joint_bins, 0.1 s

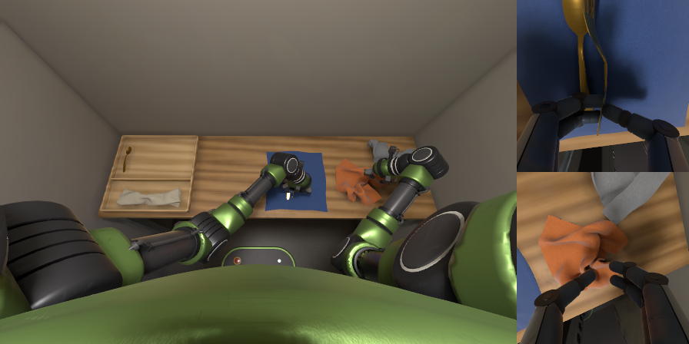R joints 42 2 104 33 -107 70, 422 -461 127, 14 -21 -97, -28 -95 16, 18, tips 0 -19 145, 12 17 147, -12 17 147. L joints -42 13 71 38 -69 107, 403 -155 23, 0 0 -100, -28 -96 0, 0, tips 0 7 127, 12 -6 129, -12 -8 130. Torso joints 795. Base. Head 0 66. Camera 93 -2 918, 41 0 -91, 0 -100 0

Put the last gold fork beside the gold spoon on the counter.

128 128 128 128 128 128 37 128 128 128 128 128 128 128 128 128 128 129 126 128 129 127 0 128 128 128 128 128 128 128 128 128 128 128 128 128 128 128
